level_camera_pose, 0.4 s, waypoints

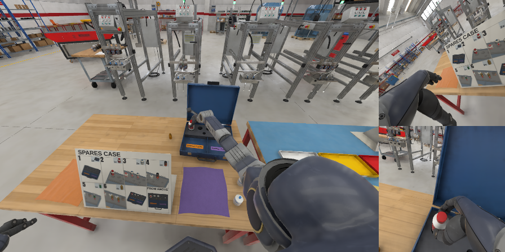R 17 619 709, -43 89 11, 20 -2 98, 36, tips 16 21 124, 24 72 125, 6 74 125, -10 43 56, -22 42 51. L -430 462 32, -12 97 22, 46 26 -85, 96, tips 15 12 123, 21 -106 124, 4 -106 125, -13 -107 122, -28 -104 102. Base. Head -28 42. Camera 703, 0 67 74, 100 0 0
R504655427457589511520498598036t500500500i500500500m500500500r500500500l500500500 L392615258488597522546526415096t500500500i500500500m500500500r500500500l500500500 B500500500 E500500

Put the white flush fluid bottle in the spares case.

R504656427456589511520498598022t501521495i499490498m500490497l501500500
